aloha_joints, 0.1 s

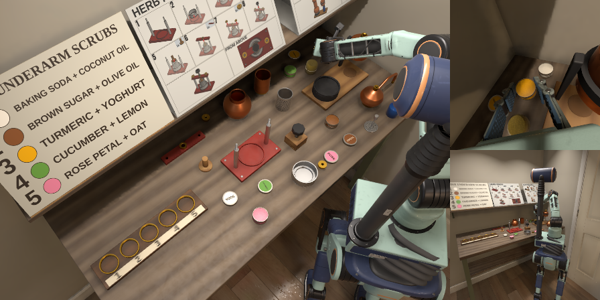R joints -16 42 34 96 -98 44 -71, 646 342 80, 77 3 -64, 4 -100 0, 46. Torso joints 255. Base. Camera -572 421 1174, 51 14 -85, 26 -97 0
[-0.272, 0.730, 0.586, 1.681, -1.711, 0.775, -1.236, 0.33, 0.255, 0.000, 0.000, 0.000]

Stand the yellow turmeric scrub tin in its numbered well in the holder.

[-0.190, 0.746, 0.705, 1.706, -1.757, 0.829, -1.249, 0.29, 0.255, 0.000, 0.000, 0.000]
